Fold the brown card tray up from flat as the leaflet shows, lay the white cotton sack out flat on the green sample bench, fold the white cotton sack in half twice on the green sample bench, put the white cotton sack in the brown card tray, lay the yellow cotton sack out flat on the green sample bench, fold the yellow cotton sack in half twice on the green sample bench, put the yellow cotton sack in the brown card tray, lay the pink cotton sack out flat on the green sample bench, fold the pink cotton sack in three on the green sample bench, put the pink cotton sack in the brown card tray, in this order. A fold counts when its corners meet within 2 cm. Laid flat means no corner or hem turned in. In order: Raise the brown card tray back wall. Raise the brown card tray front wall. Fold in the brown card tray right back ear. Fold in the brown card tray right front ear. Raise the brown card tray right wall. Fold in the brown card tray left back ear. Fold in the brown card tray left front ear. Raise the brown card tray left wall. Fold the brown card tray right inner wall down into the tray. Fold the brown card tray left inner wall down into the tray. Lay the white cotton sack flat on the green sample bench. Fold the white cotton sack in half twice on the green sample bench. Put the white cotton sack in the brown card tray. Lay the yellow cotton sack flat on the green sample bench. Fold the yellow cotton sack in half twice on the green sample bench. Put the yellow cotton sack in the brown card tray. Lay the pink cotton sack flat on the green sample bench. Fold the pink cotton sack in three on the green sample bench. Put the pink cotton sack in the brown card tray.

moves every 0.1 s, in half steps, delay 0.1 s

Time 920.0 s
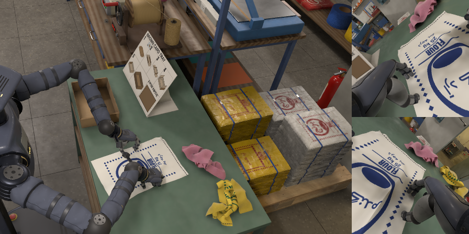C545 R507851487499600501585500553046t514515625i524576626m506576625r490540566l479539559e463786397 L478851534501600498413500451045t515484624i524424626m507424625r490460566l479461559e412770583

R502512499t501505500i500494500m500496500 Lt500496500i500505500m500504500
Rt501505500i500494500m500495500 Lt500496500i500505500m500504501
Ri500494500m500495500 Lt500496500i500506500m500504501
Rt500505500i500494500m500496500 Lt500496500i500506500m500504500
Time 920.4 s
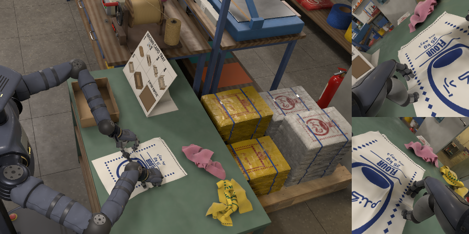C545 R507851487499600501585500553036t515518625i524569626m506570625r490540566l479539559e463786397 L478851534501600498413500451036t515481624i524430626m507429625r490460566l479461559e412770583

Rt500505500i500494500m500495500 Lt500496500i500506500m500505500
Rt500506500i500494500m500496500 Lt500495500i500506500m500505500
R502510499t500506500i500494500m500496500 Lt500495500i500506500m500504500
Rt500506500i500494500m500496500 Lt500495500i500506500m500504500
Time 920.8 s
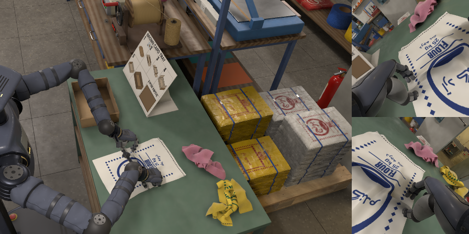C545 R507851487499600501585500553026t515523625i524562626m506564625r490540566l479539559e463786397 L478851534501600498413500451026t515477624i524437626m507436625r490460566l479461559e412770583

Rt500506500i500494500m500496501 Lt500495500i500506500m500504500
Rt500506500i500494500m500496501 Lt501495500i500506500m500504500
Rt501507500i499494500m500495500 Lt501495500i500506500m500504500
Rt501507500i499493500m500494500 L500510500t500494500i499506500m500504500
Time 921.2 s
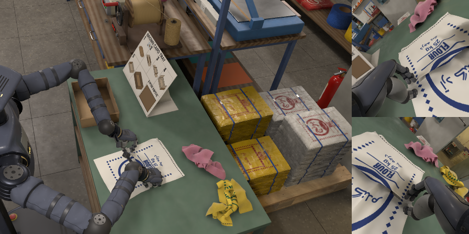C545 R507851487499600501585500553014t514528625i524555626m506559626r490540566l479539559e463786397 L478851534501600498413500451015t515472624i524445626m507441625r490460566l479461559e412770583

R500512500t501508500i500493499m500494500 Lt500494500i499506499m500505500
Rt500508499i500494498m500495500 Lt500493499i500506498m500505500
Rt500508499m500495500 L501508502t501492499m500505500
Rt501503499m500495500 Lm500505500
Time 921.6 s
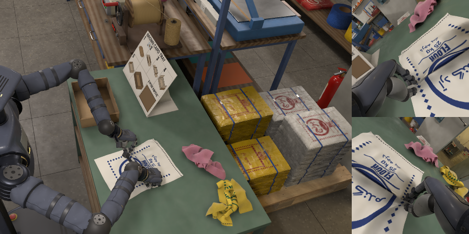C545 R507851487499600501585500553002t514534625i524549625m506552625r490540566l479539559e463786397 L478851534501600498413500451004t515468625i524451625m507446625r490460566l479461559e412770583

Rm500495500 Lt500499500m500505500
Rt501509498m500498499 Li499502500m500505500
Rt502514497i498496499m500498498r500500497l500500498 Lt500494499i499500500m499501499
Rt502517495i498495498m499497497 Lt501489497i498502499m499502498r500500498l500499499
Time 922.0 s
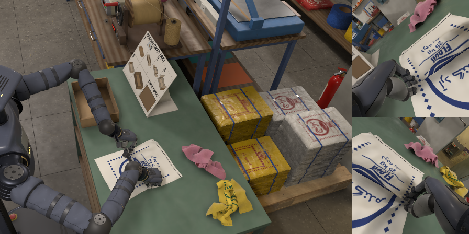C545 R507851487499600501585500553001t514533625i524549625m506549625r490540566l479539559e463786397 L478851534501600498413500451002t515468625i525451625m507451625r490460566l479461559e412770583

Rt503523492i497491496m499492495r500500497l501500497 Lt501481494i497507497m499506496r500500497l501500497
R502510499t503527489i496488495m499489494r500500497 Lt503474491i497509496m499510495l501500497
R502504499r500500497l501501498 L499502503t503473490i497510496m499511495r500500497l501500497
R502496499r500500497l500500498 L499494503r500500497
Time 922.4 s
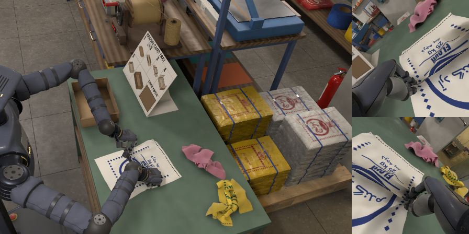C545 R507851486499600501585500553000t515536625i524548625m508550625r490540562l479539556e463786397 L478851534501600498413500451000t515466625i523453625m506451625r490460563l479461557e413770583

R502472499t503527489r500500497l500500498 L501470502t503473490l500500498
R500442500i496489495l500500498 L500440500m498510494r500500497l500500498
R498434501m497489494r500501497l500501498 L497434499t503473490i496511495l500499498
R498446501l500501498 L497446499m498511494r500499497l500499498e493468504
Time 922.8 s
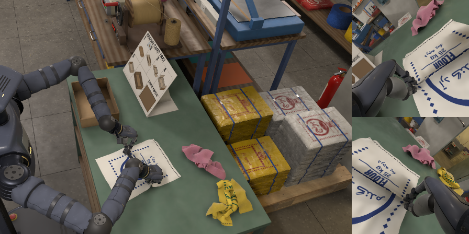C545 R507843486499600501585500553000t515536625i525547625m508550625r490540559l479540553e463784396 L479842534501600498413500451000t515466625i524452625m508452625r490460560l479461554e411766584

R501468502i495491496 L500470500l500499498e497478499
Rr500501499l500501499 L503490501t503473490i498514494e499488498
Rl500501499 Lr500499499l500499499e500500500
Rr500502499 L500500500l500499499
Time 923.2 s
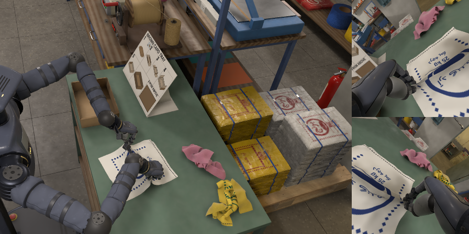C545 R507837487499600501585500553000t515536625i525547625m508550625r490541557l478541552e463781396 L479837534501600498413500451000t514464625i521450626m502453625r490459557l479459552e410761584

Ri495490495 Lr499499499
R499500498 Lr499499499
Rr499501500
Ri497489495 Lr500499499
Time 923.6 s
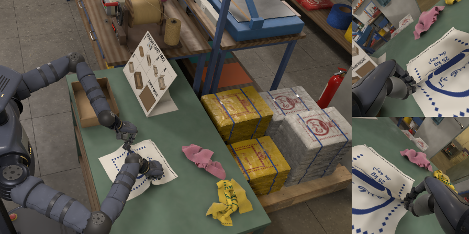C545 R507837486499600501585500553000t514536625i523548625m508550625r490543556l478542551e463781396 L478837534501600498413500452000t514464625i520450626m502453625r490458556l478458551e410761584

hold
hold
hold
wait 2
R483484497500502500500 L487484500498500501500
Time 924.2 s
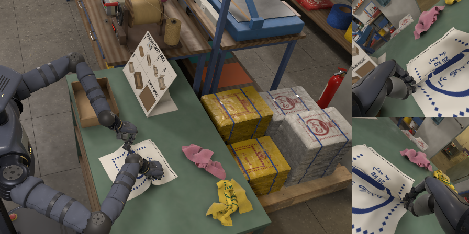C545 R507837486499600501585500553000t515536625i526547625m508550625r490543556l478542551e463781396 L478837534501600498413500451000t514464625i520450626m502453625r490457556l478458551e410761584

R464464496498504501500 L470464499499504503500
R444442492499506503500 L453442499499506503500
R429430489498506505500e493464481 L440430501497508504500e460452527
R423424485496508506500 L436424501496508506500
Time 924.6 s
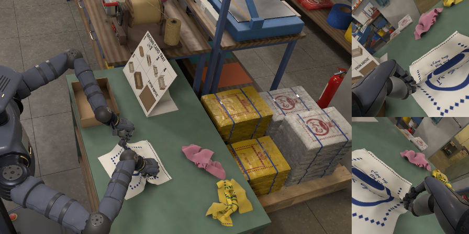C545 R500830485498600501586501551000t515536625i526547625m508550625r490543556l478542551e462778393 L473830534499600497412498453000t514464625i520450626m502453625r490457556l478458551e406757588

R419426487495508507500 L435426500497508508500
R417432491494508510500 L431430501495508512500
R416436494494508514500 L428434505492508515500
R413438497491508518500e505456518 L425438507493508517500e443468529
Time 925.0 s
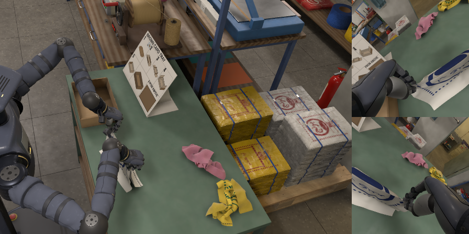C545 R483814483493600498589507546000t515536625i526547625m508550625r490543556l478542551e461770391 L458814534494600495409492459000t514464625i520450626m502453625r490457556l478458551e396748594

R411438498490508521500 L423440508491508518500e442470523
R411440496490506521500 L422442506492508520500
R409446493490506521500 L422446502491508522500
R407466485489504523500 L419466490490506525500
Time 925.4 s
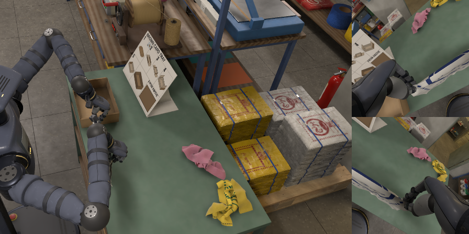C545 R463801482480598494589521540000t515536625i526547625m508550625r490543556l478542551e463761395 L441801536481598490409479465000t514464625i520450626m502453625r490457556l478458551e383742600

R407488476488502529500 L412488477488504529500
R408504466487502531500 L409504470487502531500
R413518466487500531500e498500496 L414516468489500531500e493500504
R438540475489500523500 L438540475492500524500e504508503
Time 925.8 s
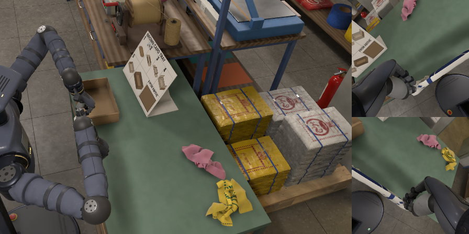C545 R443797477462592487585540535000t515536625i526547625m508550625r490543556l478542551e463758398 L422796532463591483414459470000t514464625i520450626m502453625r490457556l478458551e377742603

R466562486494500514500 L464562487496500513500
R486580494 L486580494
R500588500 L500588500499500503500
R512582505501500497500 L512582505502500499500
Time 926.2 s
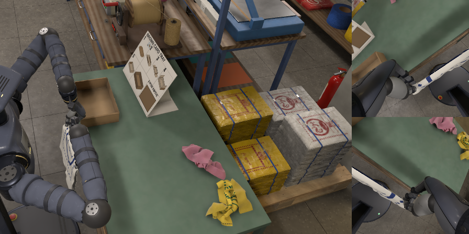C545 R433809473452586483579551533000t515536625i526547625m508550625r490543556l478542551e464763397 L412808528453586479419449472000t514464625i520450626m502453625r490457556l478458551e379746604

R525572510504500494500 L525574510503500492500
R545560518506500486500 L545560518504500487500e515526499
R562548525508500480500 L562548525506500481500e513518498
R570542527510500479500 L571542529509500478500
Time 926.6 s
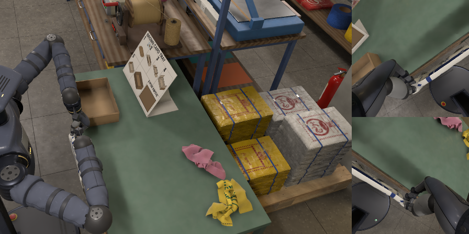C545 R439825475456589485582547534000t515536625i526547625m508550625r490543556l478542551e464772397 L417824530457588481417453471000t514464625i520450626m502453625r490457556l478458551e384753604

R573542528509500478500 L572542531509500478500
R575538529509500478500e502516504 L574540530509500478500
R575534529511500477500e501510506 L574536530511500477500
R575532529510500475500 L574534532510500475500
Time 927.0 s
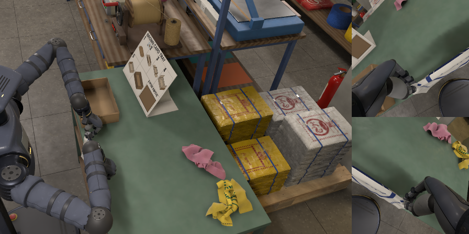C545 R454833481470595490588531536000t515536625i526547625m508550625r490543556l478542551e464776397 L433833536471595486410468469000t514464625i520450626m502453625r490457556l478458551e386758604

R575532529510500475500 L576532531510498475500e519520493
R575532529510500475500 L574532530510498475500e519520493
R573530528508500476500 L572530531511500477500e515522495
R567528526509500478500 L566528529509500478500e516522492
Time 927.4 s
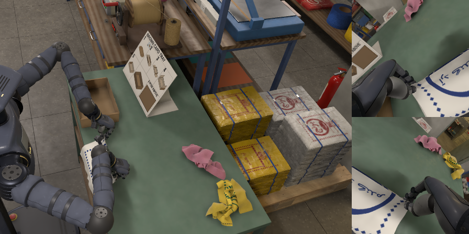C545 R471840488487599497592513538000t515536625i526547625m508550625r490543556l478542551e465779400 L450840542488599493407486467000t514464625i520450626m502453625r490457556l478458551e390762602

R564522524510500479500 L563522526509500478500e514524493
R560520521508500480500 L559520524510500479500e516524492
R558520522507500478500 L557522525508500480500e512528494
R559520524509500478500 L560520525508500480500e512526494
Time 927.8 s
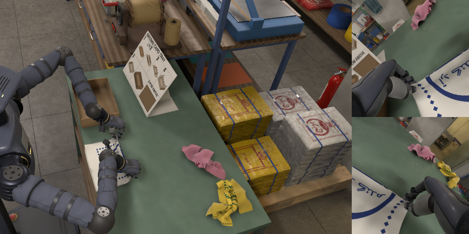C545 R485845493502600502592497538000t515536625i526548625m508550625r490543556l478542551e465783402 L464845548503600499406503467000t514464625i520449626m502453625r490457556l478458551e394767601

R558520522508500480500 L557520523508500480500e514526493
R547516517505500484500 L546516519507500483500e513520491
R534512510505500488500 L532514515504500487500
R518508504 L517506507
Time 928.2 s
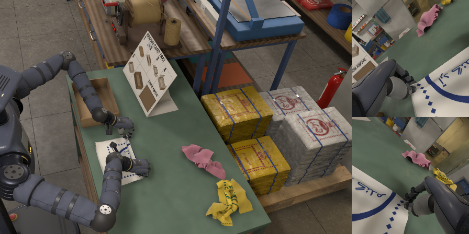C545 R497849498516598507591483538000t515536625i526548625m508550625r490543556l478542551e466787406 L476848553516599504407517468000t514464625i520449626m502453625r490457556l478458551e396772599

R507502501501500497500
L501502502
hold
Ri494490496 Lt504475490m503509494
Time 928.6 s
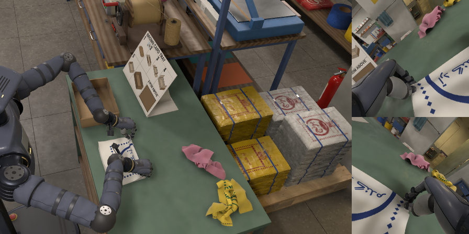C545 R500849499519598509590479537000t515537625i526548625m508550625r490543556l478542551e466788406 L479849554519598505407520468000t514464625i520449626m502452625r490457556l478458551e397773599

Rt501516494i497498499m498497497r500499502l500499501 Lt503485494i501507497m503501497r500501502l500501501
Rt500496499i499514502m499513500r501496504l501499503 Lt502504499i504488501m503487500r500502507l501502506
Rt500482500i500524501m499523501r500498508l501497506 Lt501518500i503478501m503474501r500502506l501502505
Rt500478500i501527500m499523501r500499507l501498507 Lt500522500i501475499m502477500
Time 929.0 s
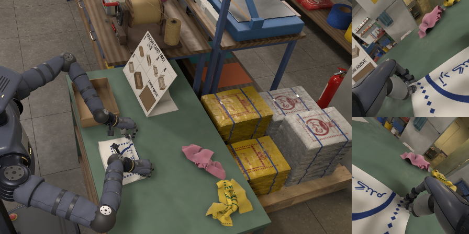C545 R500849499519598509591480537004t515536624i524553627m507557625r490540559l478541553e466788406 L479849554519598505407520468005t516464624i523444626m505445625r490459560l479460554e397773599

Rt500483500i499519498m499516500 Lt499516500m502483500r500500502l500500502
Rt500489499m499507499r500500502 Lt500508500i500493499m501493500r500500502l500500502
Rt501492500m500502500r500500501 Lt500504500r500500502
Rr500500501 Lt500503500r500500502l500500502
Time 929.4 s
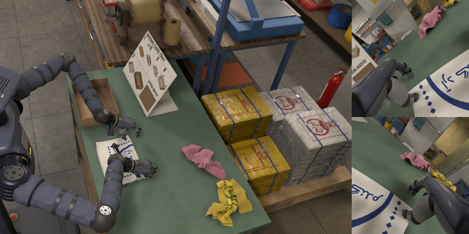C545 R500849499519598509590479537045t515518624i523577626m506577625r490540565l479539559e466788406 L479849554519598505407520468045t515483624i524423625m507423625r490459563l478461557e397773599

Lr500500502
Ri501499500
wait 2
Rt500498501
R498500501 L500498500
R498482501 L500480500
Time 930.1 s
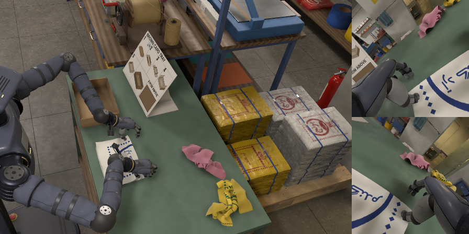C545 R500849499518598509590480537047t515515624i524577626m507577626r490540566l479539559e466788406 L479849554519598505407520468046t515484624i524423625m507423625r490459566l478461559e397773599

R497460499t500499501 L497458499
R488438490497496504500t500501500 L484438499500502504500t500499500
R472428476496492509500t500503500e496450471 L463428498497506511500e471444515
R453434461493490517500 L440434497494510519500t500498500e455440523
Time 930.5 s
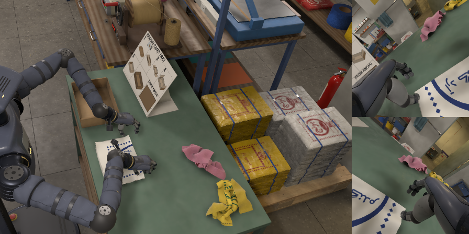C545 R498839497516598508590482539048t515514625i524577626m507577626r490540566l479539559e466784404 L476839554517598504407518469047t515485624i524423625m507423625r490459566l478461559e395769600

R441446449489486523500 L422446497492514524500e444448526
R434452446489484526500 L415452496491516527500e440456524
R433452444489484526500 L414454494491516527500e438460523
R432454442489484526500 L412454495491516527500e439468517
